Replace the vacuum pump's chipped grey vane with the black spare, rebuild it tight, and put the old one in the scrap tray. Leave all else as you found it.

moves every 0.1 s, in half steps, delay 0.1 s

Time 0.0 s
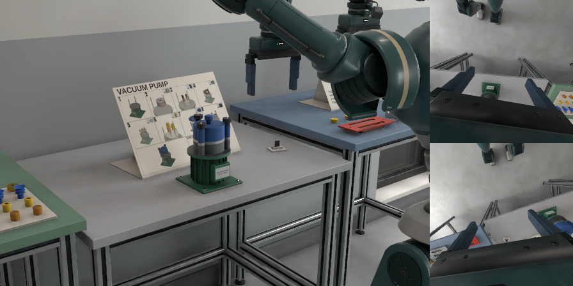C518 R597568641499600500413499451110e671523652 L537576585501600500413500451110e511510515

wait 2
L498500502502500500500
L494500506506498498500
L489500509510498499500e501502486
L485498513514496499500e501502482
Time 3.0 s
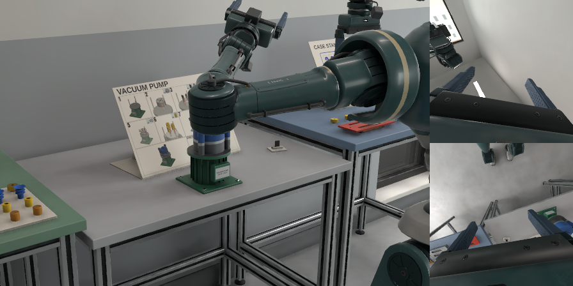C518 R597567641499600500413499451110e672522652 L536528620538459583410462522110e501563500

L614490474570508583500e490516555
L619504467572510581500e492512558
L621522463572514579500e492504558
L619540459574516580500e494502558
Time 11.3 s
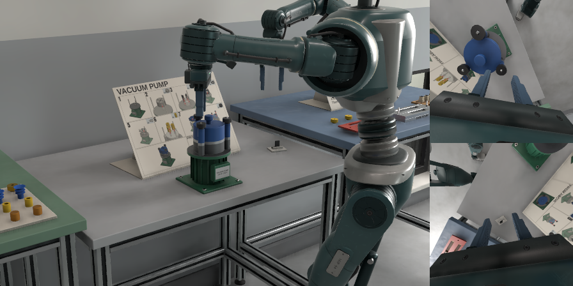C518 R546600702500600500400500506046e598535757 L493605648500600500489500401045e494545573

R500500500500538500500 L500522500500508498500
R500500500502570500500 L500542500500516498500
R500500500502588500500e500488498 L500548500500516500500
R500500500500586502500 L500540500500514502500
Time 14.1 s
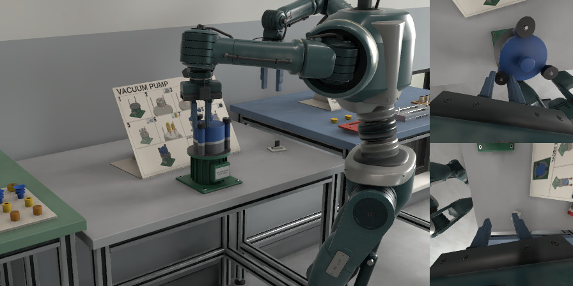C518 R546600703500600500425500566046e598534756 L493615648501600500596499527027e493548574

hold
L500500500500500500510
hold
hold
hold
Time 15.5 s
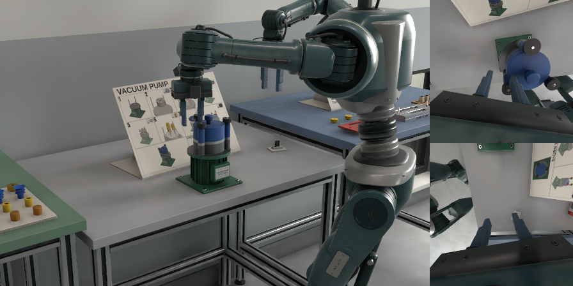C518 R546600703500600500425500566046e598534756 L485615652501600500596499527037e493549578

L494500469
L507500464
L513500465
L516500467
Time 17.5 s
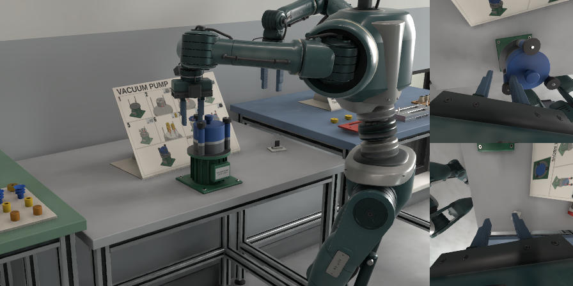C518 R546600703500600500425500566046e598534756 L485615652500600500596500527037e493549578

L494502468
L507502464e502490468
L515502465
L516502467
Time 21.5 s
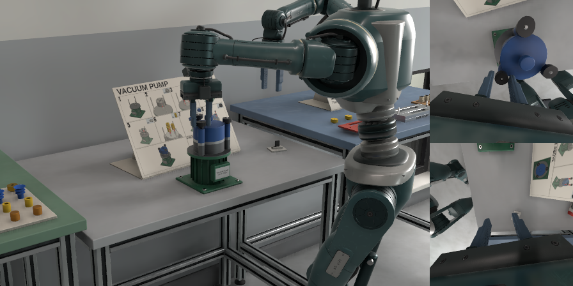C518 R546600703500600500425500566046e598534756 L493615649500600500596500527028e493549574

L500500500502492500500e500492498
L500498500500454500500
L500498500500414500500
L500498500500394500500
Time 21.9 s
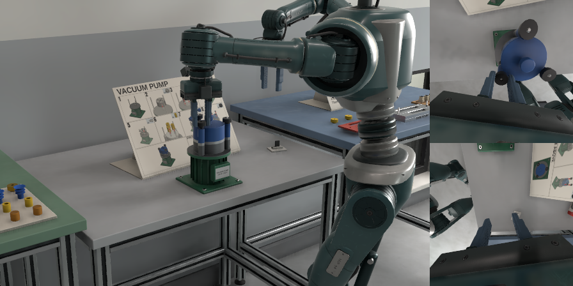C518 R546600703500600500425500566046e598533756 L493614648500600500592500540027e493547574

L500498500500390500500
L500496500500388500500
L500496500500396500500e502486504
L500494500500436500500
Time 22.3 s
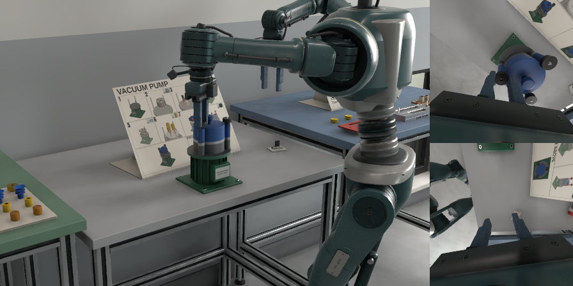C518 R546600703500600500425500566046e598533756 L493614649500600500534500594027e493547574

L500492500500476500500
L500494500
hold
hold
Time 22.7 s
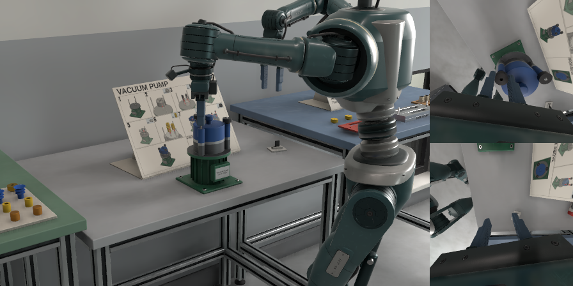C518 R546600703500600500425500566046e598534756 L493613648501600500506500600027e494545574

R493490491500514500500 L500476500500504500500
R483482481500528500500 L500452500500512500500
R472488468500534500500e455474481 L496436500500522500500
R463502459500536500500 L492440497500532500500
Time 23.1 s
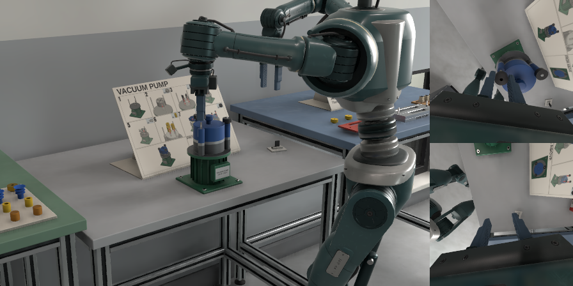C518 R545598701500600500432500573046e595532755 L493608649500600500510500599027e494543574

R459510455500536500500 L480466493500536500500
R459510453500534500500 L467498488500538500500
R459508455500534502500 L453528483500536500500
R461508455500534502500 L445546480500536500500
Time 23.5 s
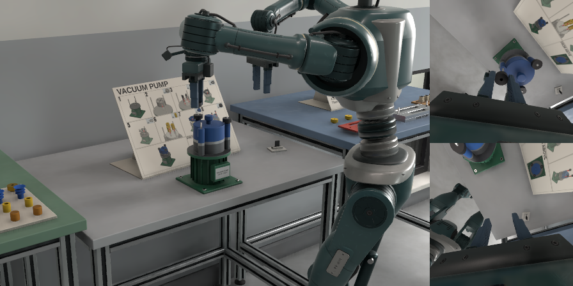C518 R537599691501600500454500589046e582528749 L489600647500600500535500594027e494540572

R461510455500536500500 L443554478500538500500
R459510455498536500500e449490458 L441554478500538502500
R459510455500536502500 L441554478500536502500
R461508455500534502500 L443554478500536500500
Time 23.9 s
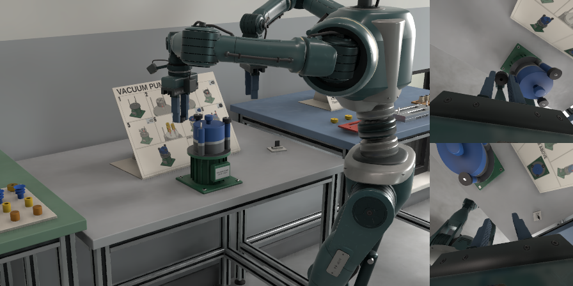C518 R528601681501600500479500598046e570527741 L477611643500600500559500581027e494547570

R461508453500534502500 L443554478500538500500
R459510455500536500500 L443554480500538502500
R459510455500536500500 L445554480500538502500
R461510457500534502500 L447556480500538500500
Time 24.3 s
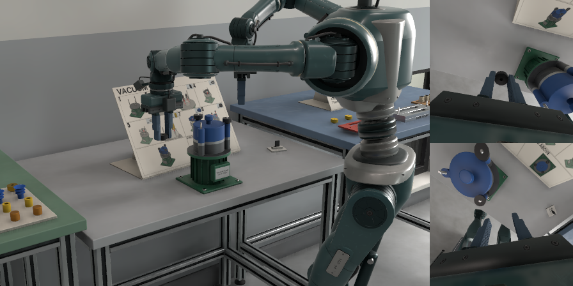C518 R520603672500600500505500600046e560526731 L465622638500600500579500562027e493553570

R469506464500528502500 L453558483500536500500
R476506470500522500500 L461562485500536502500
R485504483500512500500 L473568490500538502500
L484574493500538500500
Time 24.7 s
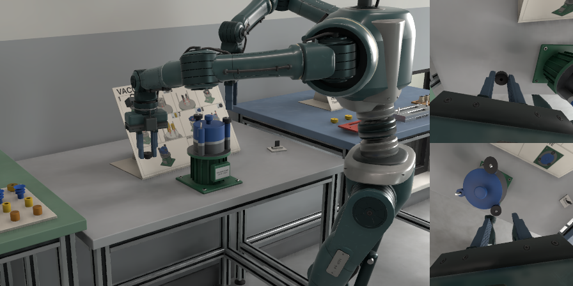C518 R513605663500600500527500596046e554527722 L454635634500600500593500538027e493561573

L492578497500538500500
L498578500500536500500
L500572500500528502500
L500560500500518502500
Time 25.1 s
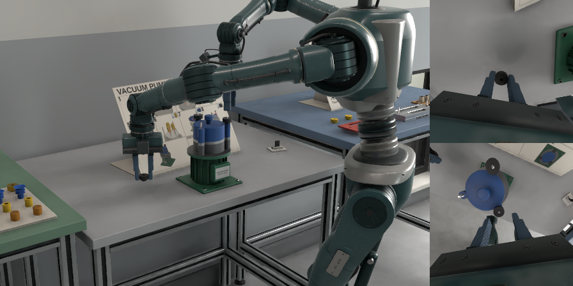C518 R512605663500600500528500596046e553528721 L452652634501600500599499511027e495570578

L500544500
L500528500500502500519
L500512500
hold
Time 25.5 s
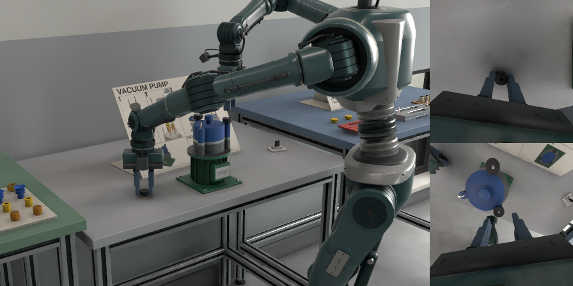C518 R512605663500600500528500596046e553528721 L452662634500600500600500503029e496575581

hold
hold
hold
R496512498500514500500 L500484500
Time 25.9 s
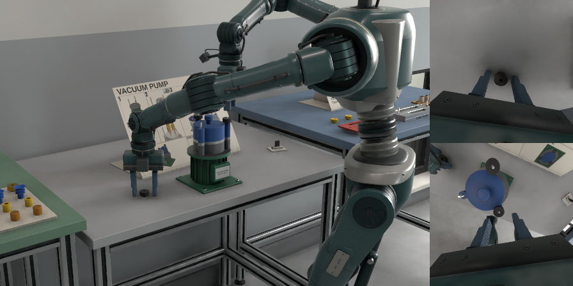C518 R512605663500600500528500596046e553528721 L452662634500600500600500503046e496576581

R492526497498528500500 L500468500
R490532495500534500500 L500454500
R492534497500534500500 L500452500
R498532498500530502500 L500458500
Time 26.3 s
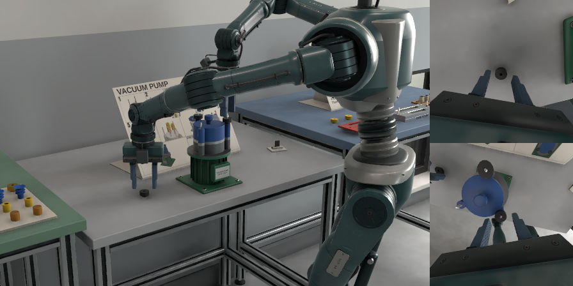C518 R510610662500600500546500589046e551529720 L452655634500600500600500503046e495572579

R500528500500526502500 L500470500
R500516500500516500500 L500486500
hold
hold
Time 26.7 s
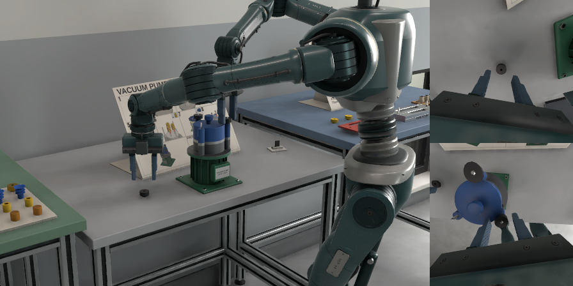C518 R510615662500600500560500580046e550531719 L452650634500600500600500503046e494569577

R500500500500500500460
R500500500500500500460
R500500500500500500460
R500500500500500500467
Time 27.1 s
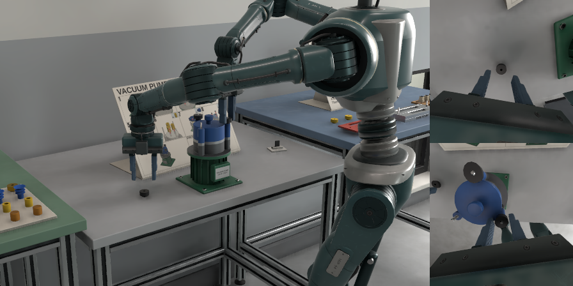C518 R510615662500600500560500580028e550531719 L452650634500600500600500503046e494569577

hold
hold
R500500500500492500500
R500500500500454500500e500502502
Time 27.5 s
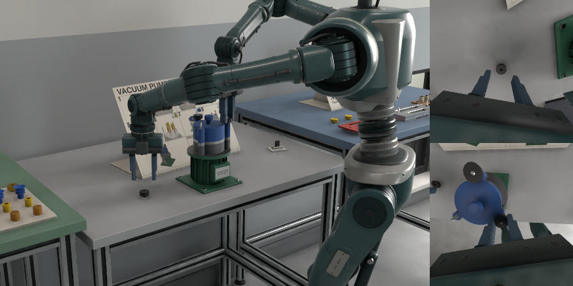C518 R510615662500600500559500580026e550531719 L452650634500600500600500503046e494569577

R500500500500412500500
R500500500500390500500
R500500500500386500500
R500500500500388498500
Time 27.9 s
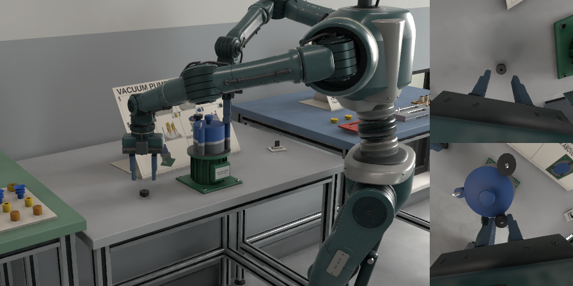C518 R510615662500600500500500600025e550533720 L452650634500600500600500503046e494569577

R500500500500388498500
R500500500500390498500
R500500500500388500500e502510506
R500500500500388500500
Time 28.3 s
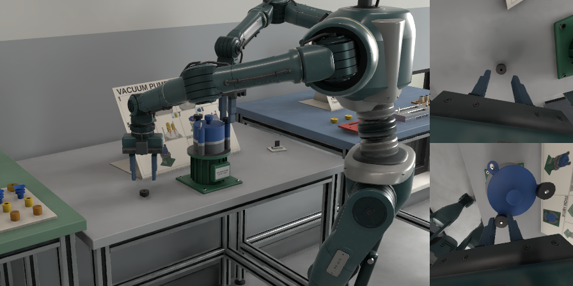C518 R510615662500600500426500568025e550537722 L452650634500600500600500503046e494569577

R500500500500394498500
R500500500500432498500
hold
hold
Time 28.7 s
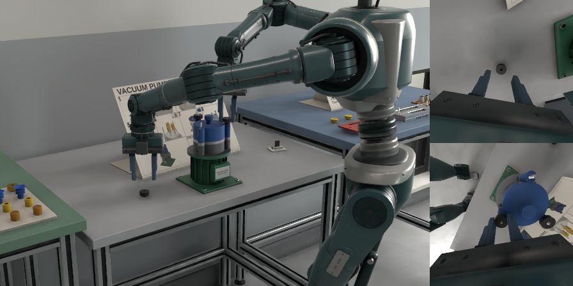C518 R510615662500600500401500513025e550540723 L452650634500600500600500503046e494569577

hold
R500500500500500500511
hold
hold
hold
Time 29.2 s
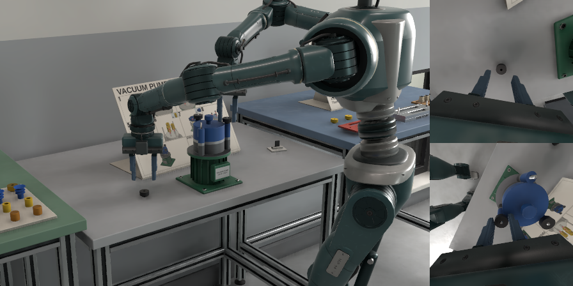C518 R510615662500600500401500513035e550540723 L452650634500600500600500503046e494569577

R503498492
R506498478
R510498471
R512500473
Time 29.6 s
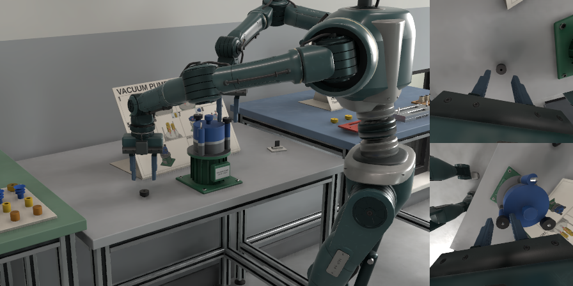C518 R511615660500600500401500513036e549539721 L452650634500600500600500503046e494569577

R522500480
R535500489
R538500501
R531500510
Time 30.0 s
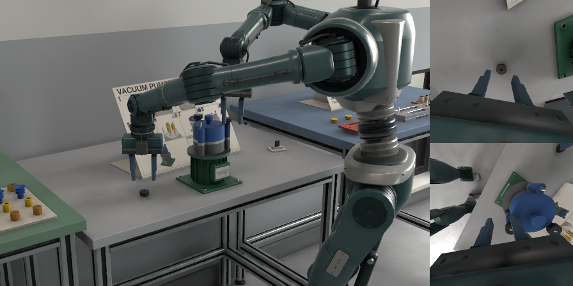C518 R515615656499600500401499513036e548539720 L452650634500600500600500503046e494569577

R521500520
R510500531
R503500536e516490521
R499500538
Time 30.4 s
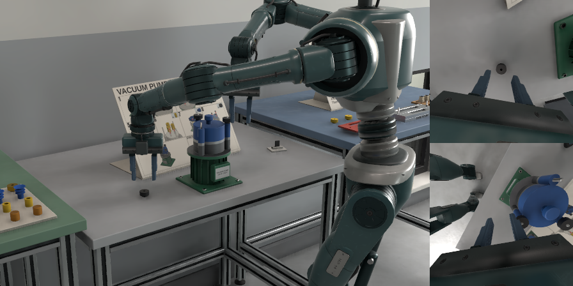C518 R520615658500600500401500512035e551538724 L452650633500600500600500503046e494569577

R494500534
R488500531
R476502524
R463502515
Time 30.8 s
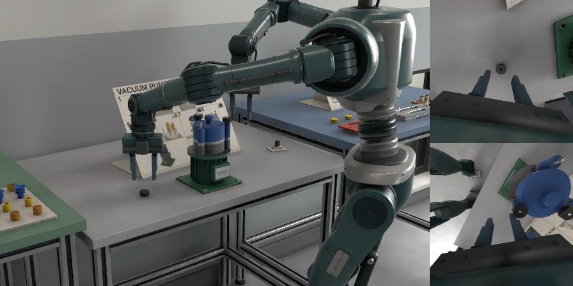C518 R520614665500600500401500513035e554537728 L452650634500600500600500503046e494569577

R460502503
R469500492
R480500478
R488500469
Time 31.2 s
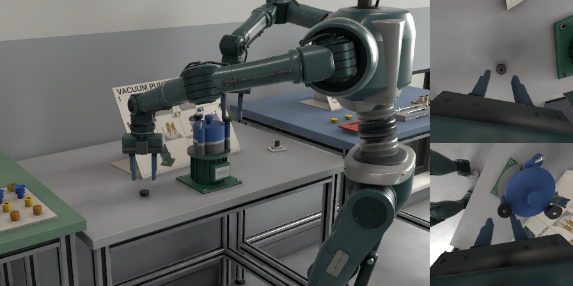C518 R513615667500600500401500513036e553538727 L452650634500600500600500503046e494569577

R494500466
R496500466
R502500468
R510500473
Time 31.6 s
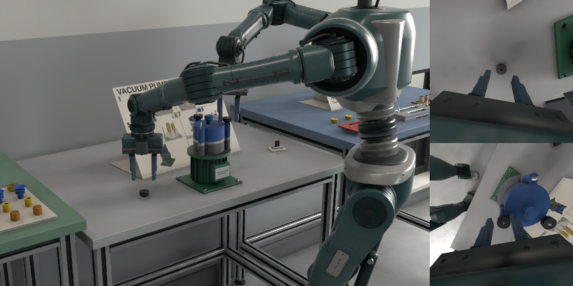C518 R511614660500600500401500513036e549539721 L452650634500600500600500503046e494569577

R522500480
R535500489
R538500501
R529500510
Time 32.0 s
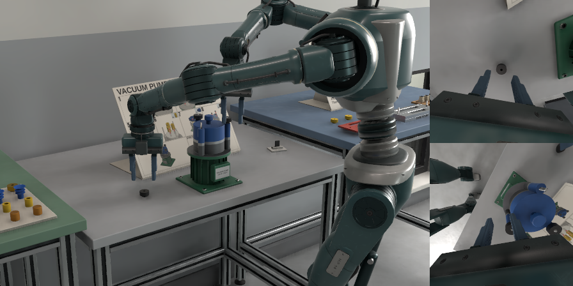C518 R515614656499600500401499513036e548538720 L452650634500600500600500503046e494569577

R519500519
R510500531
R505500536
R499500538
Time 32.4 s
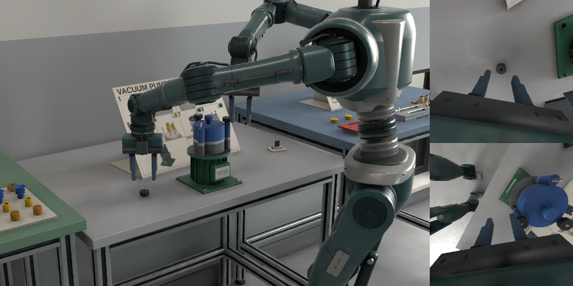C518 R520614658500600500401500512035e551538724 L452650633500600500600500503046e494569577

R494500534
R488500531
R474500524
R463500515
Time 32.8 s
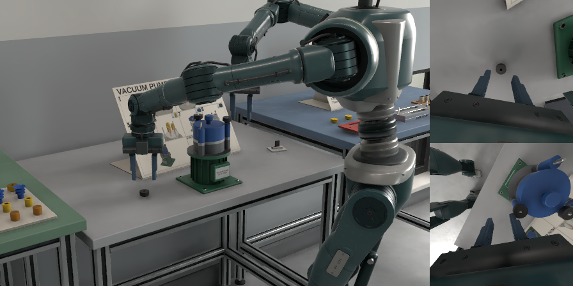C518 R520614665500600500401500513035e554538728 L452650634500600500600500503046e494569577

R460500503
R467500492
R478500478
R488500469e484496475
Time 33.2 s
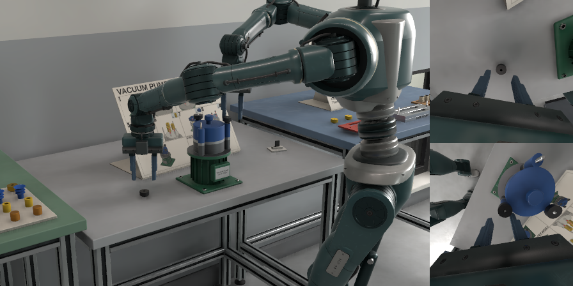C518 R513614667500600500401500513036e553539727 L452650634500600500600500503046e494569577

R495500464
R496500466
R502500466
R510500473
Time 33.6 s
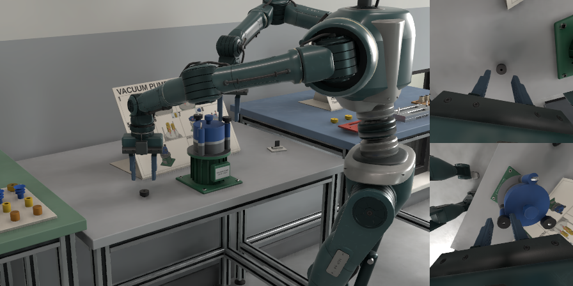C518 R511614660500600500401500513036e549538721 L452650634500600500600500503046e494569577

R522500480
R533500488
R536500501
R529500510
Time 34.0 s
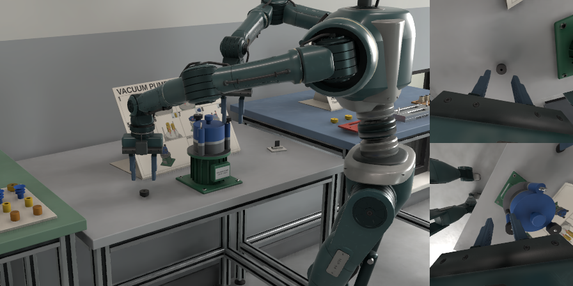C518 R515614656500600500401500513036e549538720 L452650634500600500600500503046e494569577

R519500519
R510500531
R503500536
R499500538
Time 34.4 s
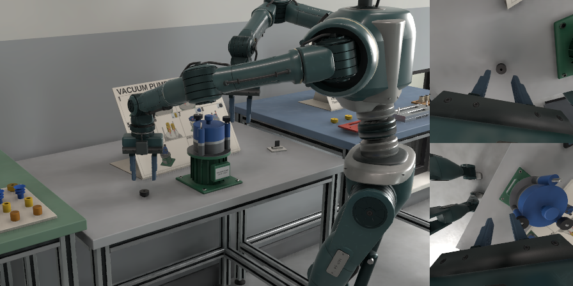C518 R520614658500600500401500512035e551537724 L452650633500600500600500503046e495569577

R494500534
R486500531
R474500524
R463500515
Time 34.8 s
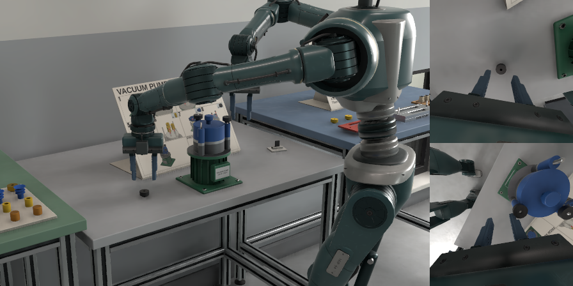C518 R520614665500600500401500513035e554537728 L452650634500600500600500503046e494569577

R462502503
R469502490
R481500487
hold
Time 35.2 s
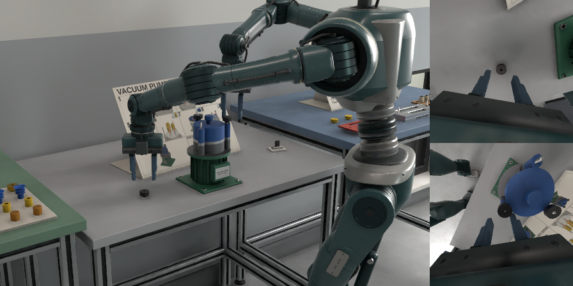C518 R513614666500600500401500513036e553538727 L452650634500600500600500503046e494569577

hold
hold
R493500487
R486502477500500500464
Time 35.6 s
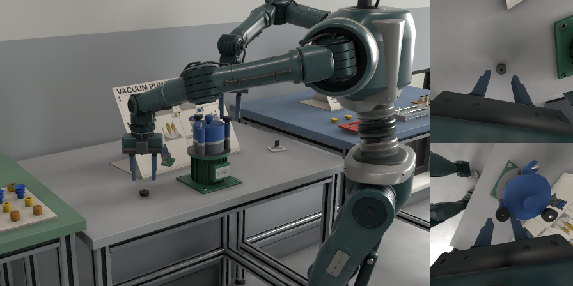C518 R512614665500600500401500513036e552539726 L452650634500600500600500503046e494569577

R487502481
hold
hold
R500500498498492500500
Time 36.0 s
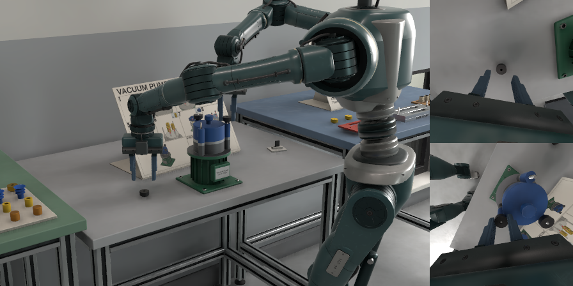C518 R510614662500600500401500513025e550539723 L452650634500600500600500503046e494569577

R500498500500454500500e500500500
R500498500500414500500
R500498500500394500500
R500498500498388498500
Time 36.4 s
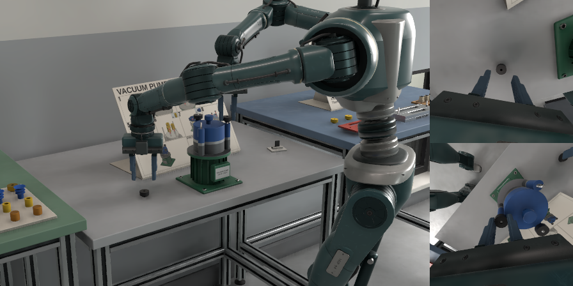C518 R510614662500600500402500481025e550540723 L452650634500600500600500503046e494569577

R500498500500388498500
R500498498500396500500e500502500
R500494500500434500500
R500492500
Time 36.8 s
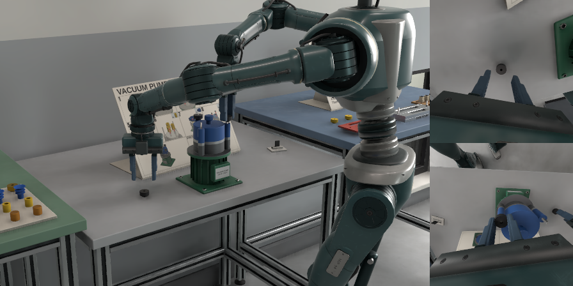C518 R510614662500600500446500416025e550542724 L452650634500600500600500503046e494569577

R500494500
R500498500500500500500
hold
hold
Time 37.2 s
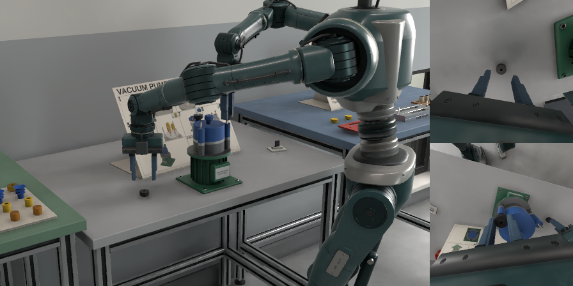C518 R510612662500600500455500410025e550541724 L452650634500600500600500503046e494569577

R500476500500506500500 L500476500500510500500
R500450500500512500500 L500450502500520500500
R502434504500522500500 L502430504500528500500
R505438512502532500500 L506424504500534498500
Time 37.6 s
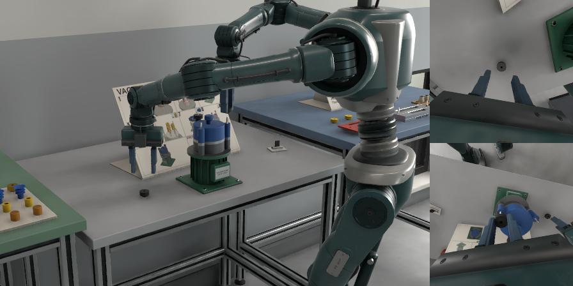C518 R510606662500600499450499413025e551539724 L452643634500600500600500493046e494566575

R510464529500536500500 L509422511500536498500e497452492
R517498547500538500500 L515426517500536500500e498456494
R520526562500538500500 L520432524500536500500
R523540570500536500500 L526438526500536500500
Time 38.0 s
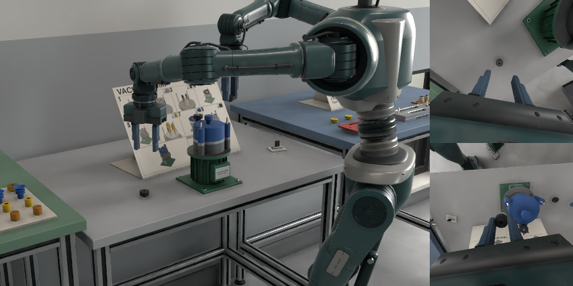C518 R513600670499600500429500430025e555534729 L455627636500600500594500467046e493557573

R525544572500536498500 L530442530500536498500
R525544574500538500500 L535446537500536498500
R525544572500536500500 L541452543500536500500
R525546572500536500500 L545458547500536500500
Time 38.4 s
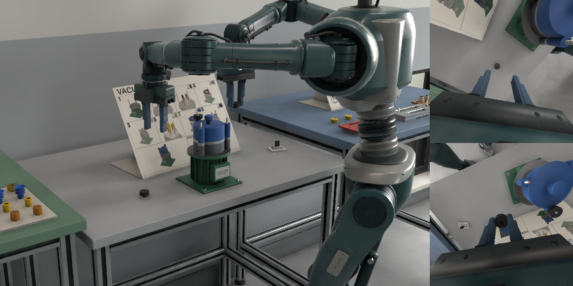C518 R518610685500600500412499452025e564538740 L462614643500600500582500443046e493551575

R523546572500536500500e547516538 L550462552500536500500
R521548568502538500500 L554466554500536500500
R520552558502538500500 L558468558500536500500
R518560549500536500500 L558470558500536498500
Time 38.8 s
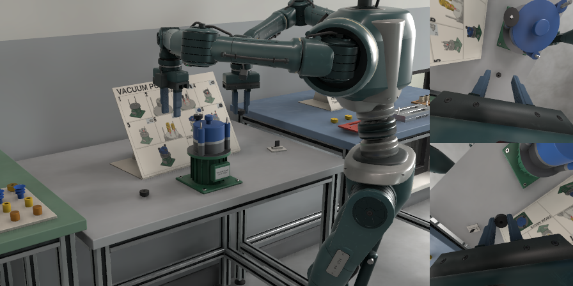C518 R522620700500600500402500478025e574542748 L473606655499600500564501423046e493548581

R511566539500536500500 L558470558500534498500
R508570527500536500500 L556472558500534500500
R507578515500538500500 L552482554500536500500
R503584508500538500500e488538497 L545498545500536500500
